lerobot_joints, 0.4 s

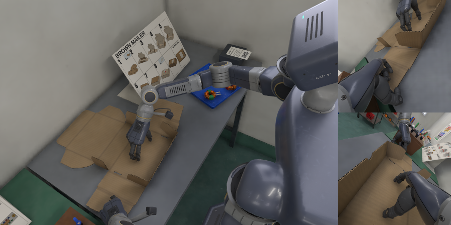R joints 16 65 -79 60 93 -62 -57, 529 27 15, 1 2 -100, 0 100 2, 90, tips 16 -7 124, 23 97 126, 6 100 124, -10 41 65, -21 39 58. L joints 77 19 -55 99 48 -79 -45, 459 293 0, 10 -6 -99, -86 50 -12, 29, tips 17 -16 107, 16 -77 108, 6 -44 75, -10 -40 66, -21 -39 59. Torso joints 560. Base. Camera 105 477 922, 35 -56 -75, -88 -47 -6
{"right_j1.pos": 16.2, "right_j2.pos": 64.7, "right_j3.pos": -78.7, "right_j4.pos": 60.0, "right_j5.pos": 93.2, "right_j6.pos": -62.3, "right_j7.pos": -56.5, "right_grip.pos": 94, "right_thumb_x.pos": 16.0, "right_thumb_y.pos": -7.2, "right_thumb_z.pos": 123.6, "right_index_x.pos": 22.9, "right_index_y.pos": 96.6, "right_index_z.pos": 125.7, "right_middle_x.pos": 5.7, "right_middle_y.pos": 99.8, "right_middle_z.pos": 124.2, "right_ring_x.pos": -9.8, "right_ring_y.pos": 40.6, "right_ring_z.pos": 64.8, "right_little_x.pos": -21.4, "right_little_y.pos": 39.2, "right_little_z.pos": 58.3, "left_j1.pos": 76.6, "left_j2.pos": 19.2, "left_j3.pos": -55.2, "left_j4.pos": 99.0, "left_j5.pos": 48.1, "left_j6.pos": -78.7, "left_j7.pos": -45.2, "left_grip.pos": 30, "left_thumb_x.pos": 16.7, "left_thumb_y.pos": -16.3, "left_thumb_z.pos": 106.9, "left_index_x.pos": 16.2, "left_index_y.pos": -77.3, "left_index_z.pos": 107.6, "left_middle_x.pos": 6.0, "left_middle_y.pos": -43.6, "left_middle_z.pos": 74.7, "left_ring_x.pos": -9.5, "left_ring_y.pos": -40.2, "left_ring_z.pos": 66.1, "left_little_x.pos": -21.4, "left_little_y.pos": -39.5, "left_little_z.pos": 59.4, "t1.pos": 559.7, "forward.pos": 0.0, "left.pos": 0.0, "turn_left.pos": 0.0}

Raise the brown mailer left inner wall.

{"right_j1.pos": 15.6, "right_j2.pos": 63.6, "right_j3.pos": -79.4, "right_j4.pos": 58.4, "right_j5.pos": 92.9, "right_j6.pos": -62.2, "right_j7.pos": -57.9, "right_grip.pos": 78, "right_thumb_x.pos": 15.0, "right_thumb_y.pos": -3.3, "right_thumb_z.pos": 124.4, "right_index_x.pos": 23.6, "right_index_y.pos": 96.4, "right_index_z.pos": 126.0, "right_middle_x.pos": 6.5, "right_middle_y.pos": 97.8, "right_middle_z.pos": 125.2, "right_ring_x.pos": -9.8, "right_ring_y.pos": 40.6, "right_ring_z.pos": 65.0, "right_little_x.pos": -20.8, "right_little_y.pos": 39.1, "right_little_z.pos": 57.5, "left_j1.pos": 75.9, "left_j2.pos": 20.0, "left_j3.pos": -53.6, "left_j4.pos": 99.8, "left_j5.pos": 51.7, "left_j6.pos": -78.0, "left_j7.pos": -45.5, "left_grip.pos": 30, "left_thumb_x.pos": 15.2, "left_thumb_y.pos": -16.7, "left_thumb_z.pos": 106.6, "left_index_x.pos": 15.8, "left_index_y.pos": -76.8, "left_index_z.pos": 107.3, "left_middle_x.pos": 6.0, "left_middle_y.pos": -43.7, "left_middle_z.pos": 74.5, "left_ring_x.pos": -9.5, "left_ring_y.pos": -40.2, "left_ring_z.pos": 66.2, "left_little_x.pos": -21.2, "left_little_y.pos": -39.5, "left_little_z.pos": 58.8, "t1.pos": 558.2, "forward.pos": 0.0, "left.pos": -0.1, "turn_left.pos": 0.0}
